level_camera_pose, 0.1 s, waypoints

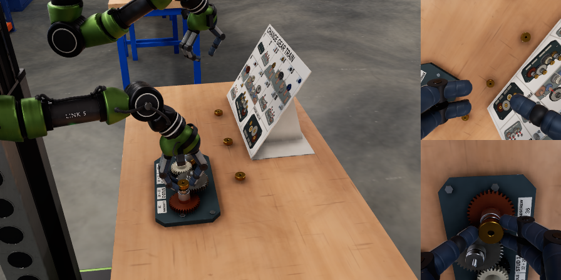R -78 613 787, 0 100 0, -98 0 -18, 23, tips 0 -22 145, 12 18 146, -12 17 146. L -29 447 1156, 0 100 0, 80 0 61, 38, tips 0 28 130, 12 -27 130, -12 -27 131. Base. Camera 698, -1 53 85, 100 2 0
R481653447500600500402500482023t500500500i500500500m500500500 L493612539500600500580500561038t500500500i500500500m500500500 B500500500

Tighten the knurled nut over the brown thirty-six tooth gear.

R481653447500600500401500483022t500501500i500502500m500497500 L493612539500600500580500560037i500501500
